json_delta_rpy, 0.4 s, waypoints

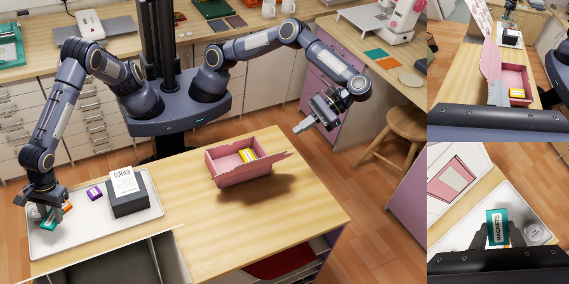R 491 -548 94, 17 -13 -98, -60 -80 1, 39. L 579 229 252, -8 -82 -57, -100 3 8, 0. Base. Camera 1211 -355 1051, -62 29 -73, 40 92 2

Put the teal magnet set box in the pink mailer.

{"right": {"position": {"x": -0.5, "y": 0.1, "z": 19.4}, "rotation": {"roll": 0.3, "pitch": 0.2, "yaw": 0.0}, "grip": 0.27}, "left": {"position": {"x": 0.3, "y": -0.6, "z": 0.0}}, "base": {"forward": -0.1, "left": 0.2, "turn_left": 0.0}}
